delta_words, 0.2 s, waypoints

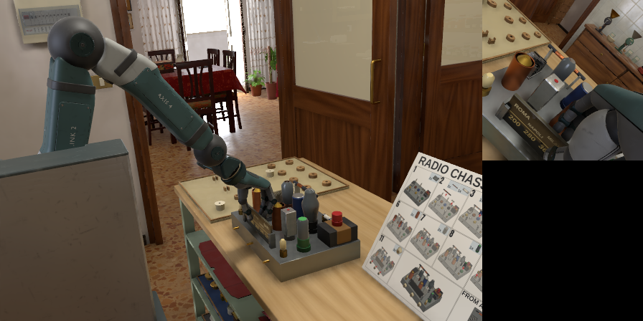R -1 496 1040, -1 100 5, 89 -2 46, 20, tips 14 29 125, 21 65 125, 4 64 125. Base. Camera 1422, -3 32 95, 100 8 0

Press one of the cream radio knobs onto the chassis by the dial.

R right 0 tipaway 0 open 1t501500500i500500500m501501501 B500500500
